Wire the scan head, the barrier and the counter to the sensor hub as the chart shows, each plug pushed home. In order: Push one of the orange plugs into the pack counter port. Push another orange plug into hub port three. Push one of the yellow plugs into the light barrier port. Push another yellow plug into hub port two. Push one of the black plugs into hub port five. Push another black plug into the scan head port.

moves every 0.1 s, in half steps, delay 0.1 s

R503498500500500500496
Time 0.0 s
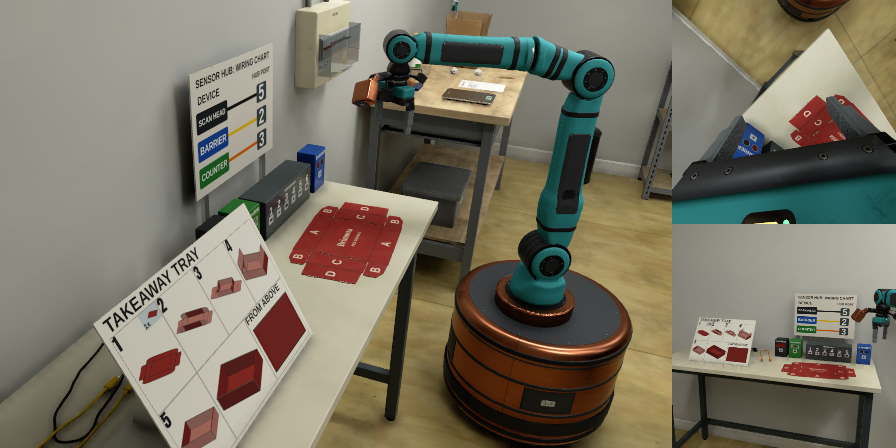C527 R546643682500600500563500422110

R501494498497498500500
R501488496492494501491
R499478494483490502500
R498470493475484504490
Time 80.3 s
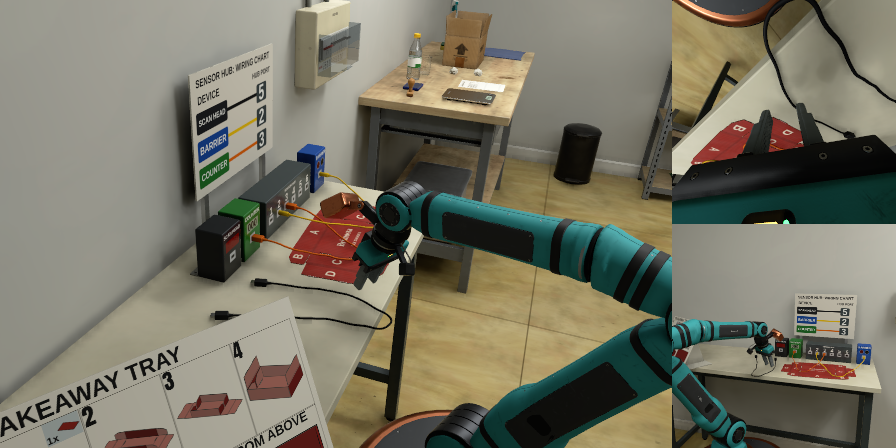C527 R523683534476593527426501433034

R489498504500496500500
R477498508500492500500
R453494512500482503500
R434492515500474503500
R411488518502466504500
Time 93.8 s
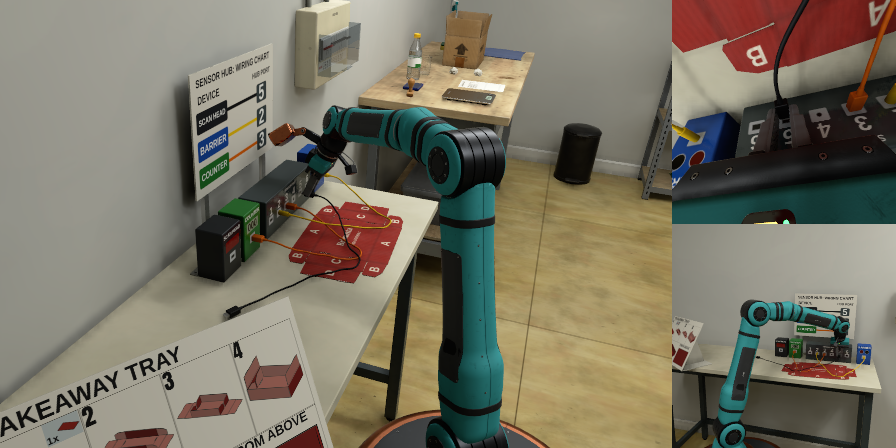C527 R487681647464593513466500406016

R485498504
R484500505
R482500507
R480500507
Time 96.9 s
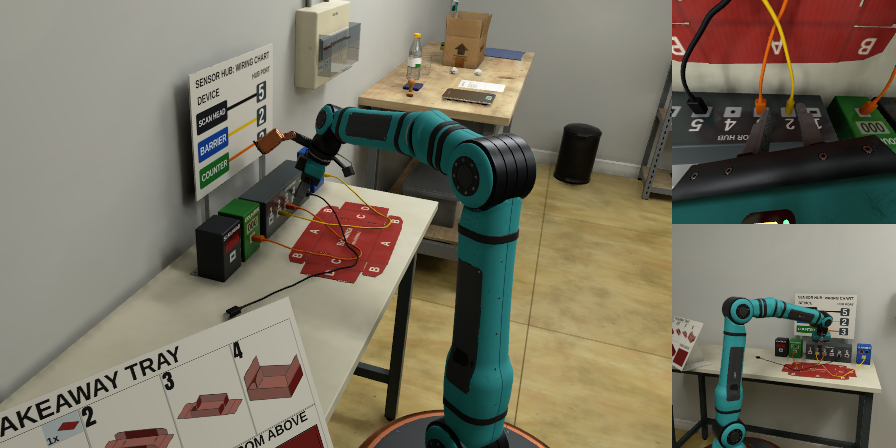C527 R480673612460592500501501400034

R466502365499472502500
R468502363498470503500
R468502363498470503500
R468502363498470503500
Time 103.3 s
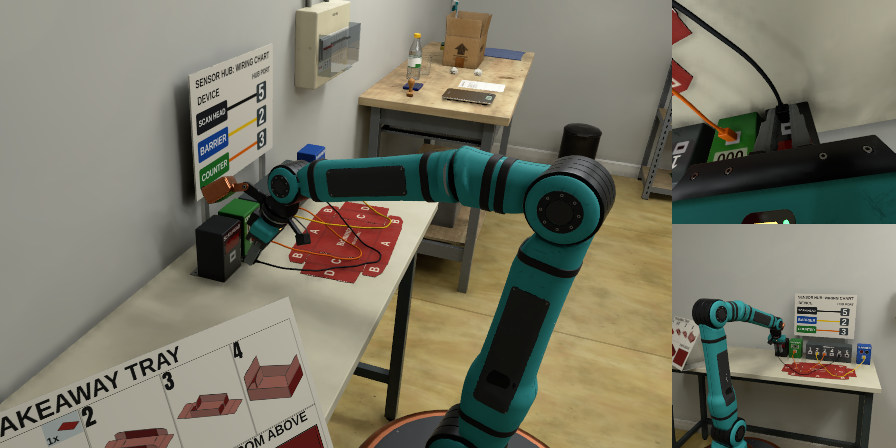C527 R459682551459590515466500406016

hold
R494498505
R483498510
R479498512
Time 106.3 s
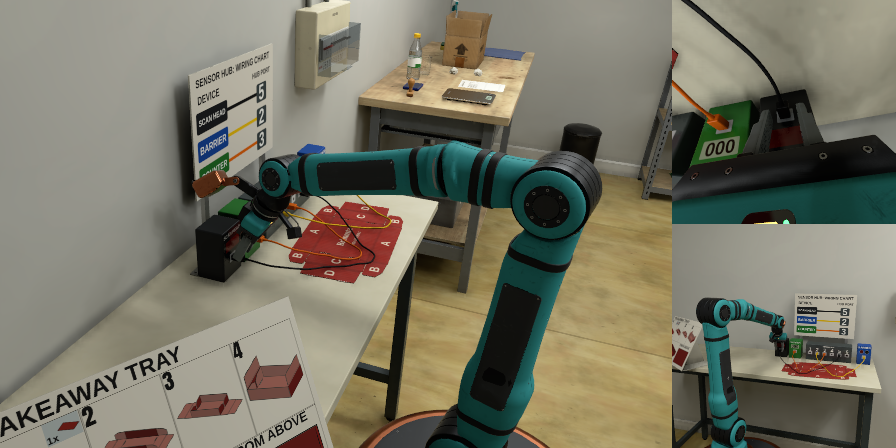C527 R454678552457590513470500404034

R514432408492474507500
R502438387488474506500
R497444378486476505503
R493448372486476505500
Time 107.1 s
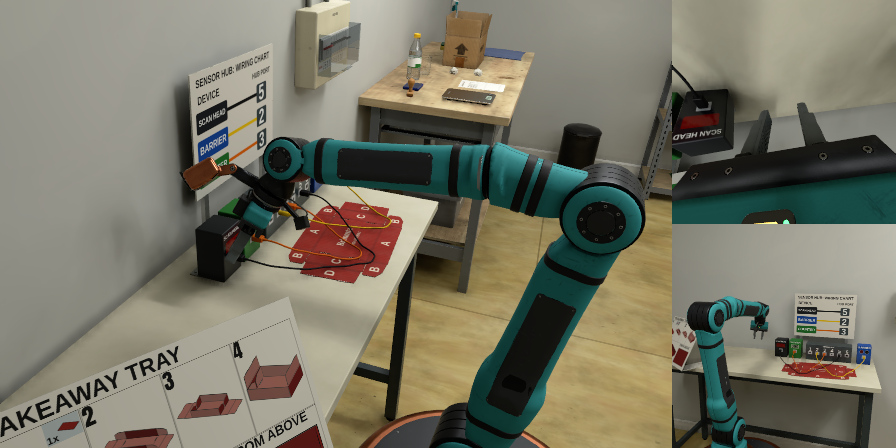C527 R454658513451587489500487401037

R492448371485476504500
R493450370483476502500
R493450370484476501500
R493450370484476501500
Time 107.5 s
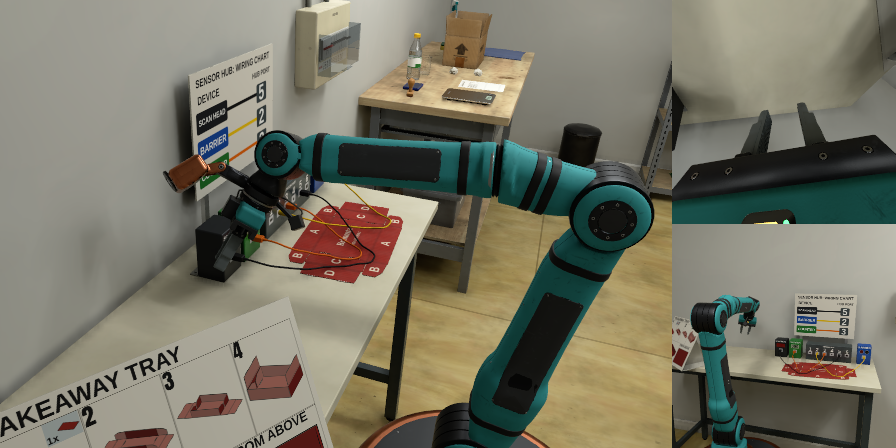C527 R452649491453584475514479403037

R492448371484476501503
R492448371483478500500
R493448372483478500500
R493450372484478498500
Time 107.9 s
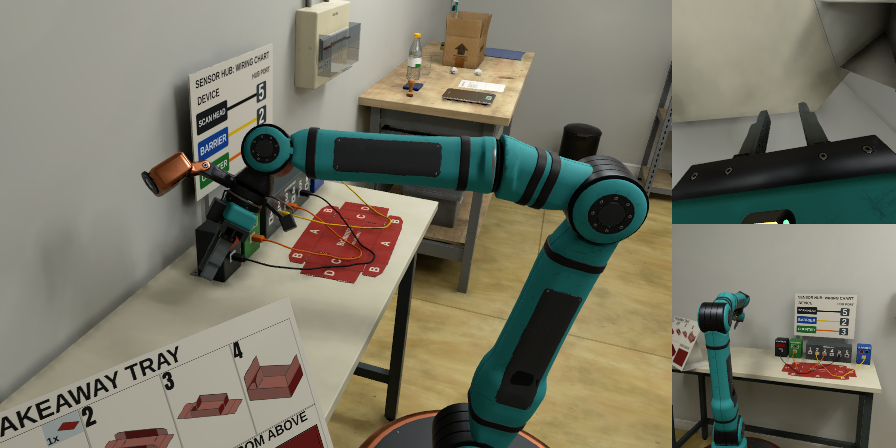C527 R450641468457582462527472408040

R493450372484476498500
R492450371484476498500
R492448371484476498500
R492450371485478496500
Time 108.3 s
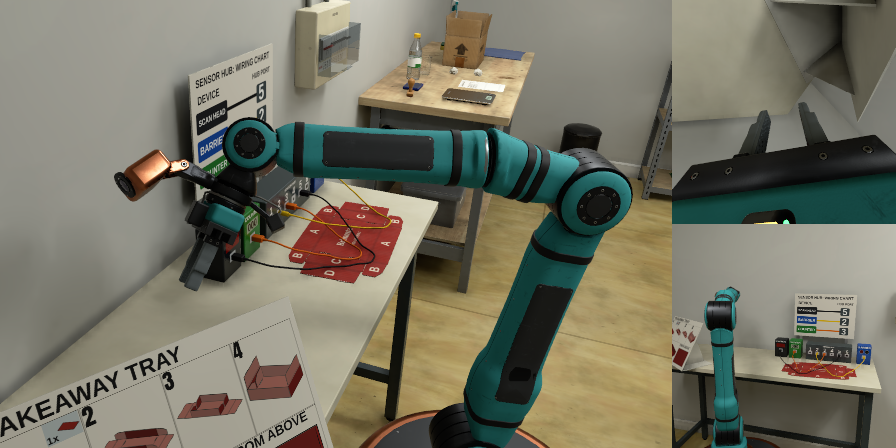C527 R448632446464579450539464415040

R492450371485478496500
R492450374484478495500
R492454377484478495500
R494462388486480495500
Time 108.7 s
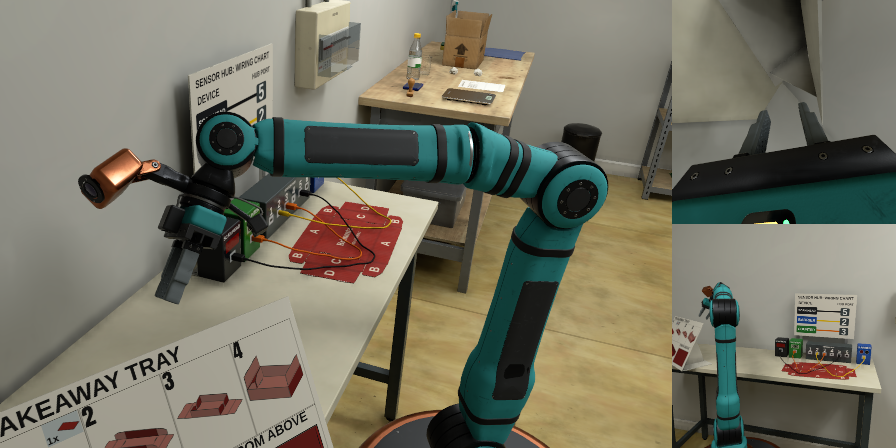C527 R447624423473575439549456425040

R494474401488482496503
R497490430492488497500
R499500454494492498500
R500504480
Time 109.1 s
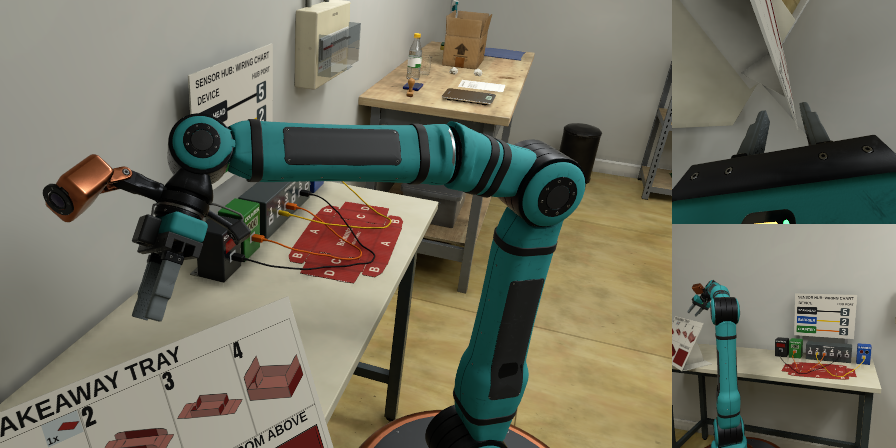C527 R445620407481572433555451432043

R502502491
hold
hold
hold
R505508496
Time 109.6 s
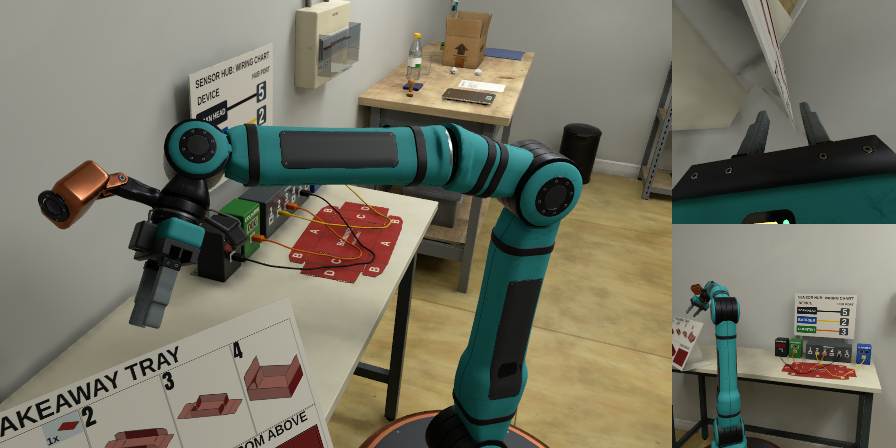C527 R445621406482571432556450433043

R509518492
R514532488
R516538485
R519546482
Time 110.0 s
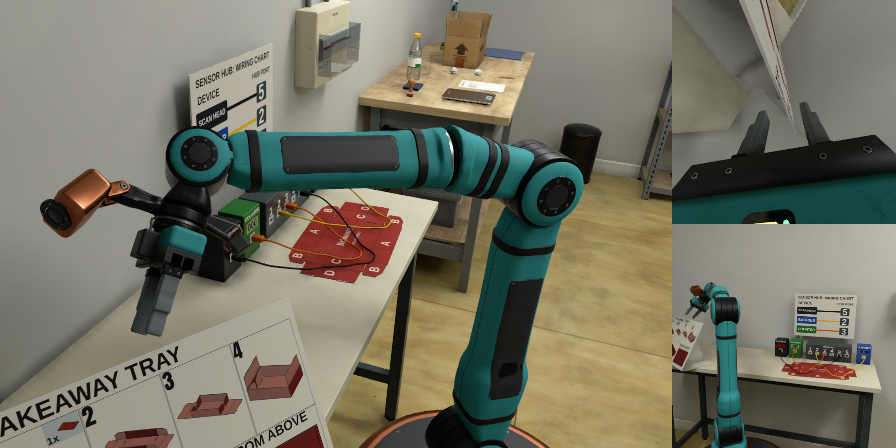C527 R446624404482571432556450433043

R519546482
R518540483
R514530488
R509516494
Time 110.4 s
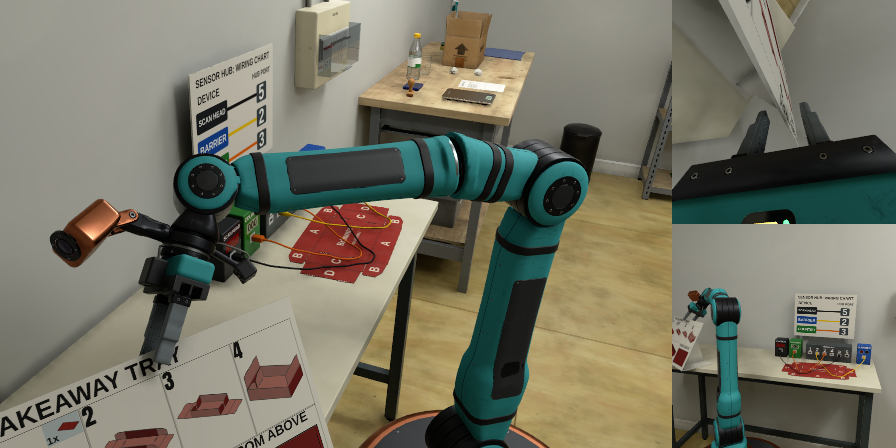C527 R449632401482571432556450433043

hold
hold
R502498501500500500460
R503498500500500500460
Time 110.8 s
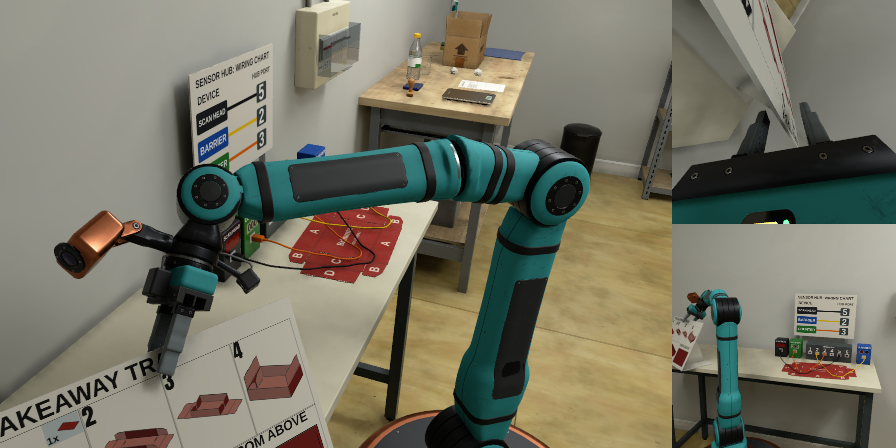C527 R450634400482571432555450433043

R503498500500500500460
R503498500500500500480
hold
R502498501
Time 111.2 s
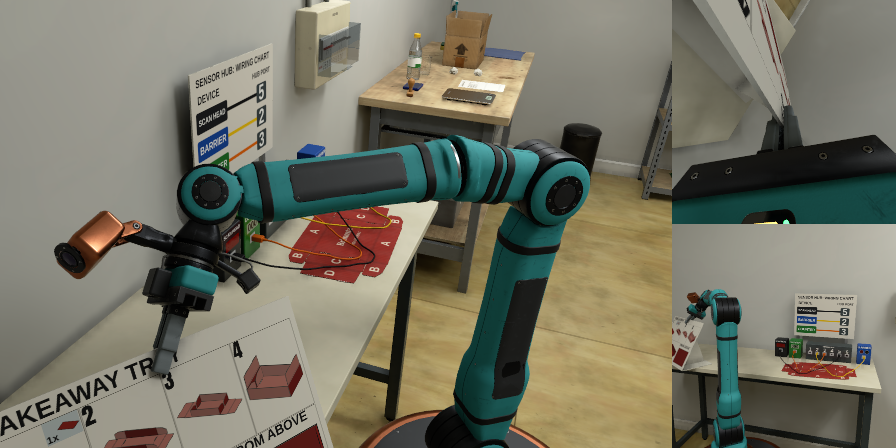C527 R450634400482571432556450434003

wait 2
R502488501
R501476508500498500500
R501464528500494500500
R499460554497488500500
R496468585497480500500
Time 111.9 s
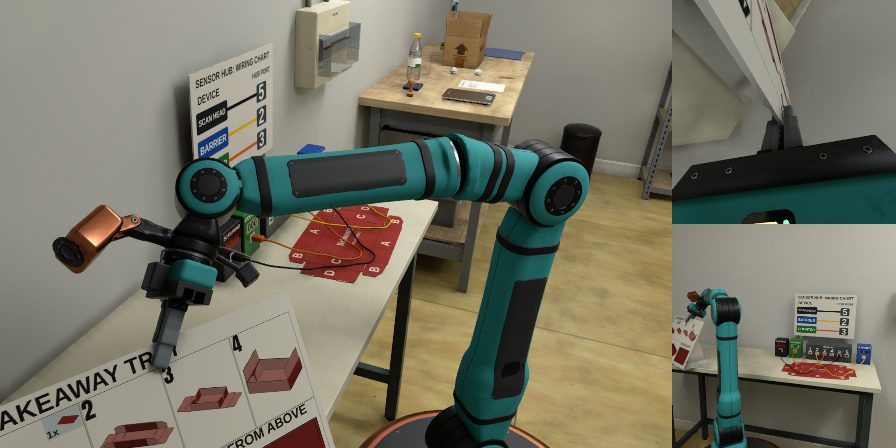C527 R450631403484572432557450434003

R494482605497476500500
R491492616498474499500
R491496618500474500500
R491498618500472500500
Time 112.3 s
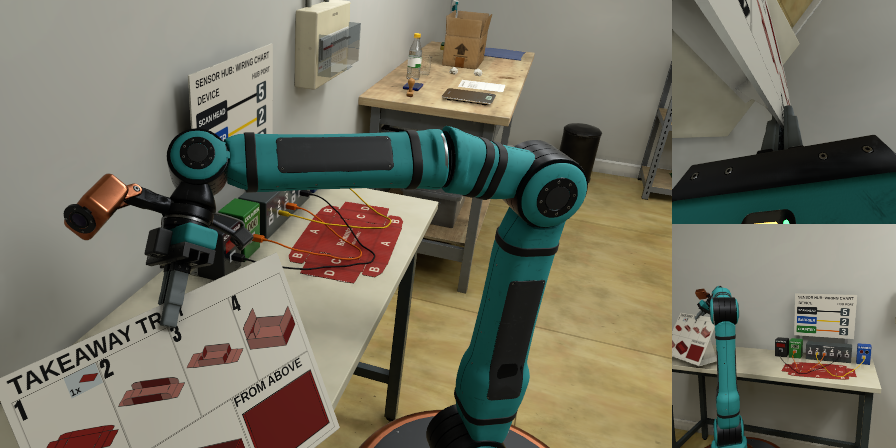C527 R449628418493571430565450443003

R493498620499472502500
R493496620497472500500
R494498618498472499500
R494498615498472499500
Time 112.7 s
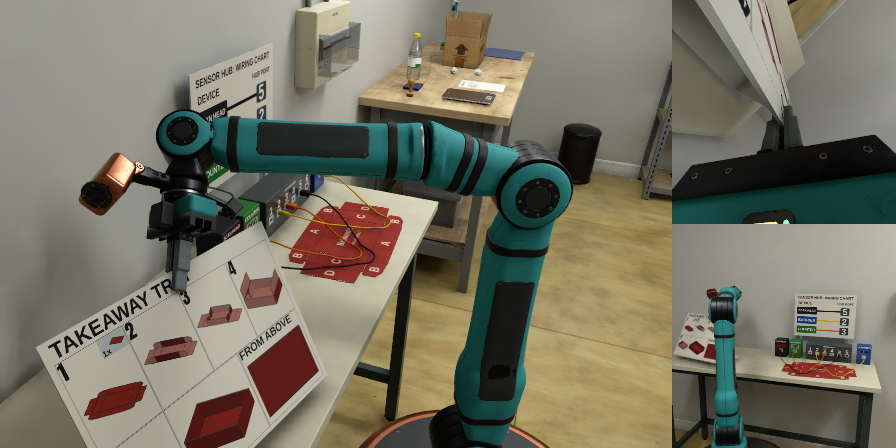C527 R447628442507571430575450456003

R494502611500474500500
R496512592498478499500
R498522569498484499500
R500530537
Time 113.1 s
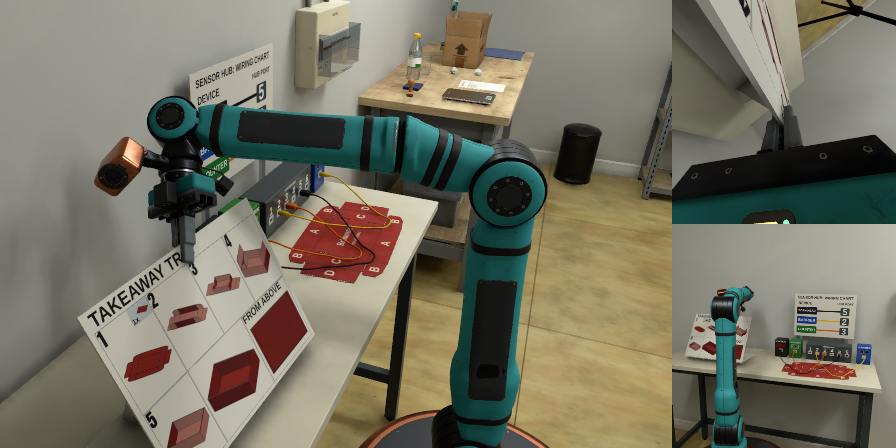C527 R446629459516571432581450467003

R502528517500496500500
hold
R503506502
hold
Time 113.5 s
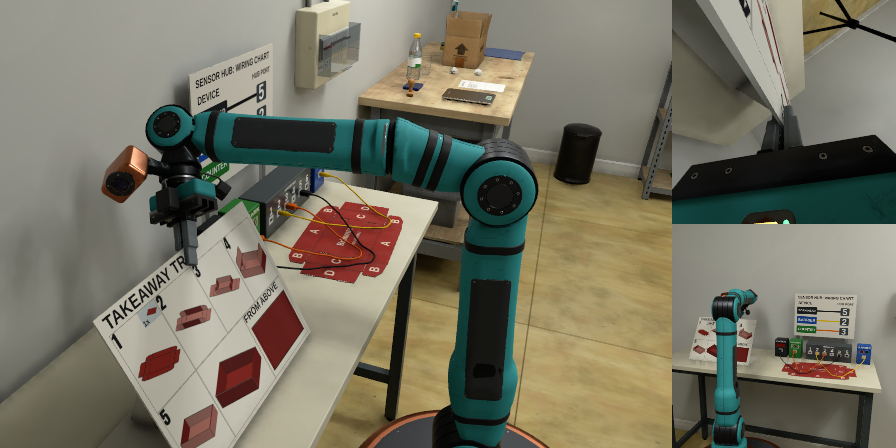C527 R446634463519571433582450471003

hold
R503496500498500499500
R504496498498500499531
hold
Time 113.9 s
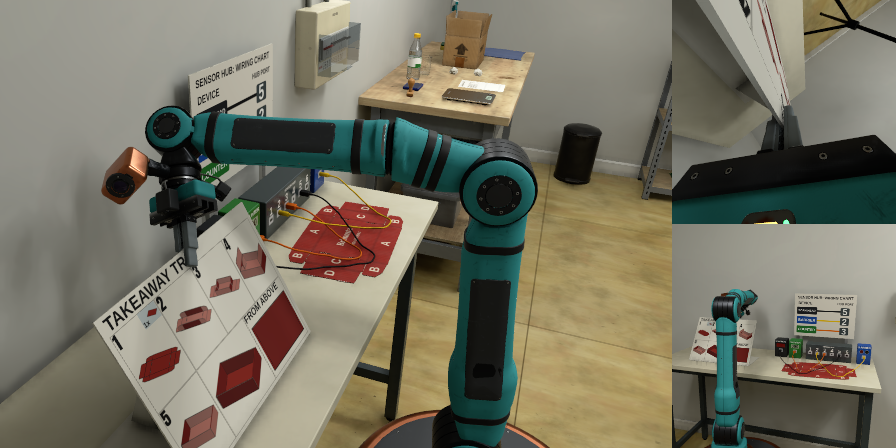C527 R446634464520571433582450471003

hold
hold
R500498500
R496490502
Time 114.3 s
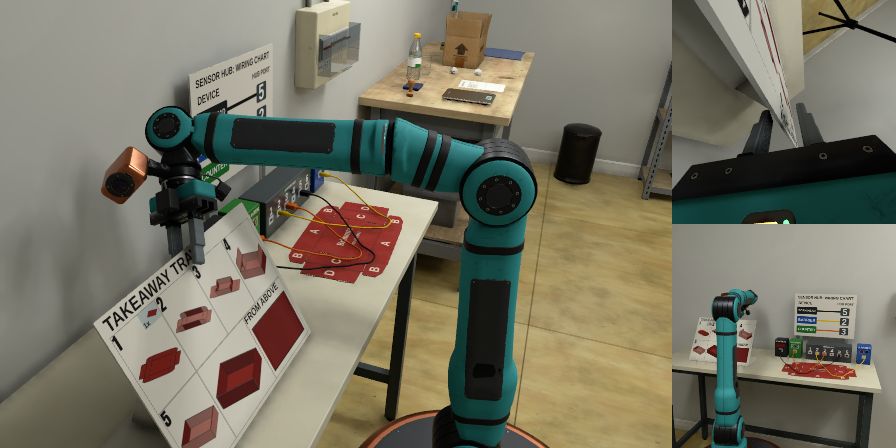C527 R446634463520571432581449471034

R492478504
R482460507
R477444510500502503500
R492434514504506508500
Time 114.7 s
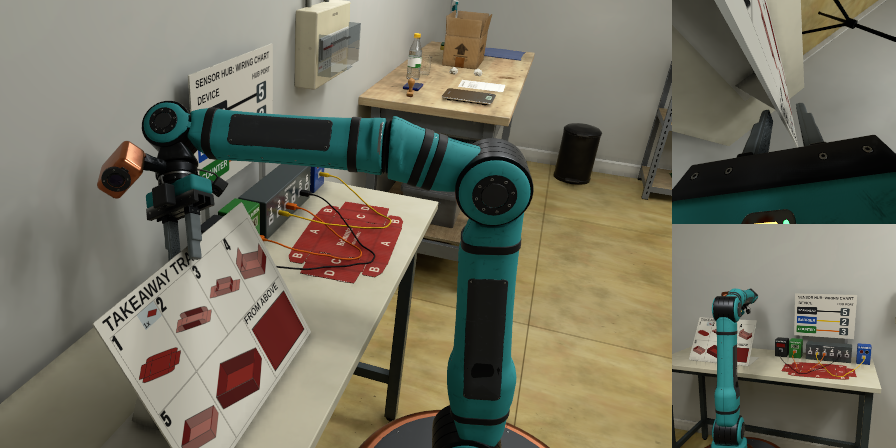C527 R444631464520571432581449471034

R518430519508512516500
R556438519513518522500
R580446520517522530500
R593458520520524530500
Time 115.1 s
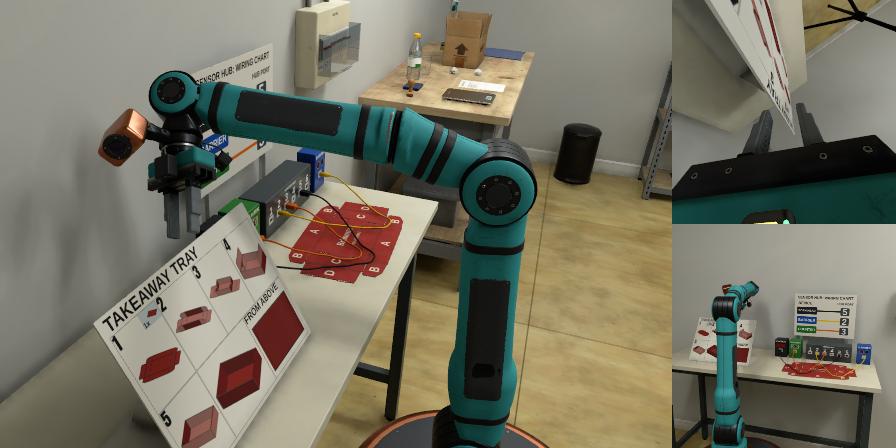C527 R445620467510575434583457464034

R597460520522524531500
R594462521523526530500
R593462520526526529500
R587464518524524525500
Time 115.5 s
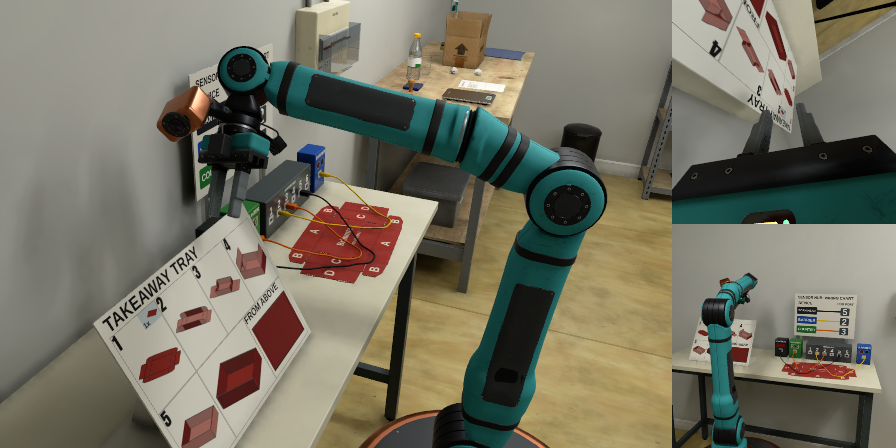C527 R461613471487582444582478448034

R575468516522520521500
R555476514516516515500
R537484510512510511500
R521492506
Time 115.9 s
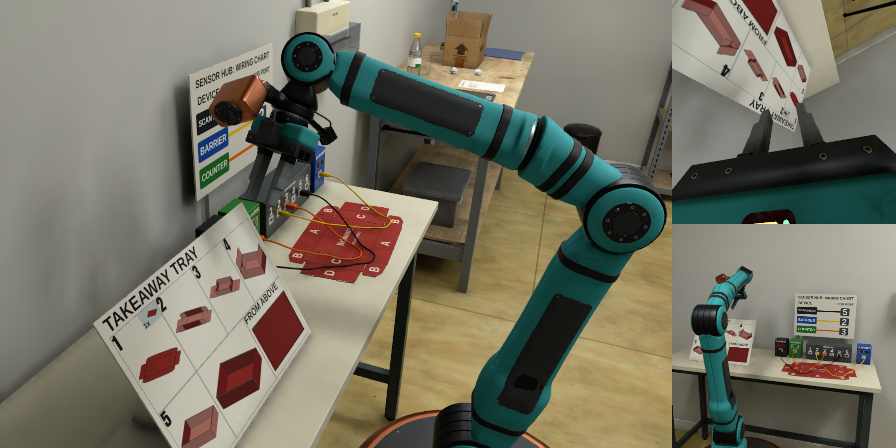C527 R475607473469585458576496435034

hold
hold
hold
hold
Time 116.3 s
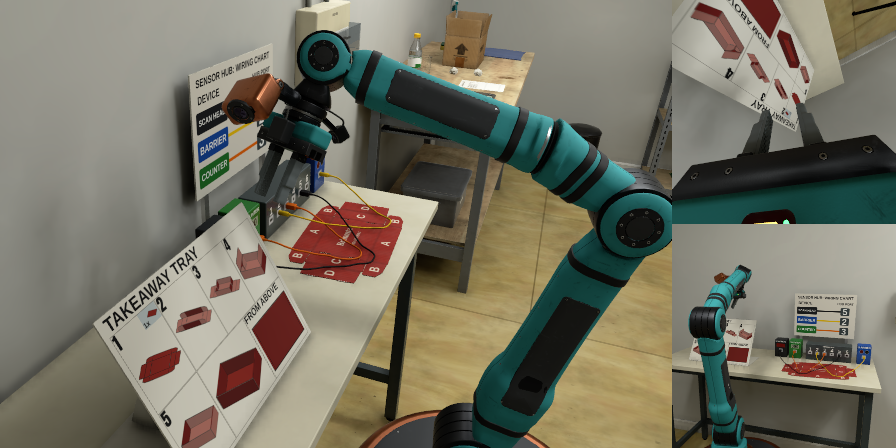C527 R477607474466586461575500434034

hold
hold
hold
hold
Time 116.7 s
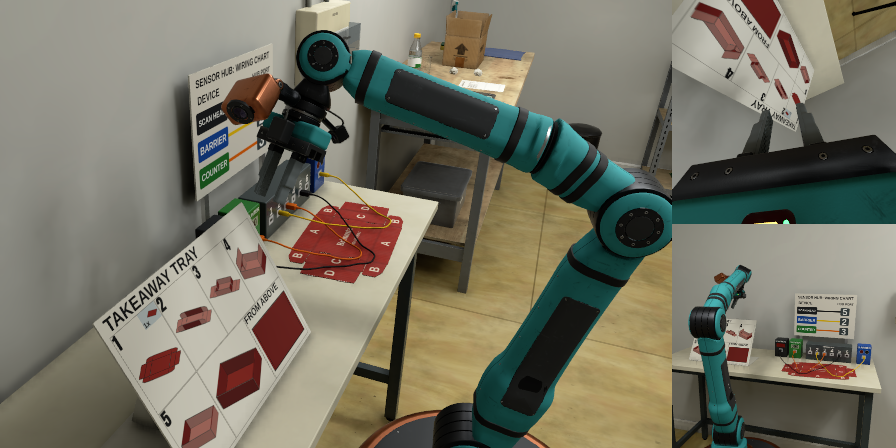C527 R477607474466586461575500434034

hold
hold
hold
hold
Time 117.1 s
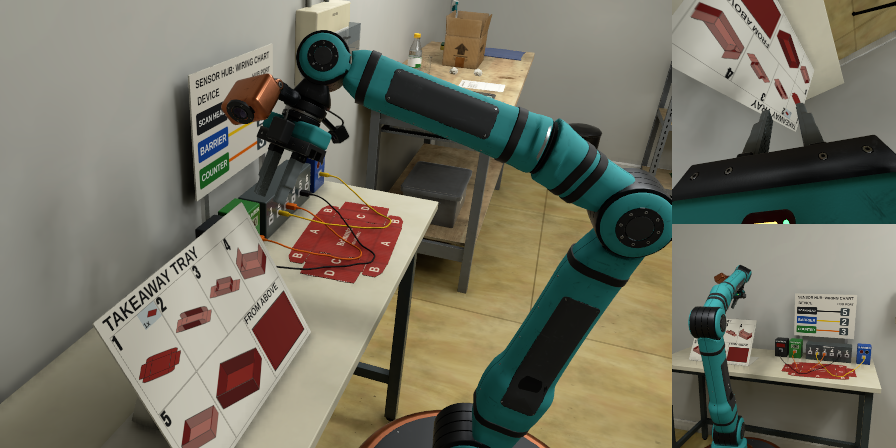C527 R477607474466586461575500434034

done
